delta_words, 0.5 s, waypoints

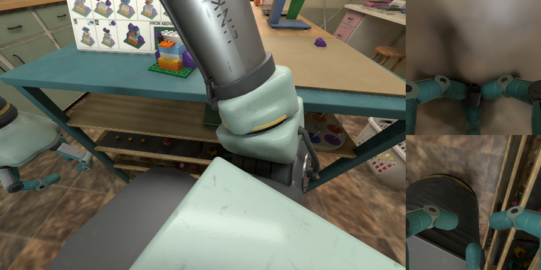R -297 284 138, 0 100 1, 49 -1 87, 40, tips 0 -28 133, 24 14 133, -25 14 133. L -206 1051 -420, 0 100 0, 22 0 97, 16, tips 0 17 132, 14 -9 132, -12 -7 131. Base. Head -54 50. Camera 1049, 0 77 64, 100 0 0

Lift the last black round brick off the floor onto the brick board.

R up 1 tipaway 0 close 1t500500500i500500499m501500500 L up 14 away 2 tipaway 0 close 5t500498499i498502500m501501500 B500500500
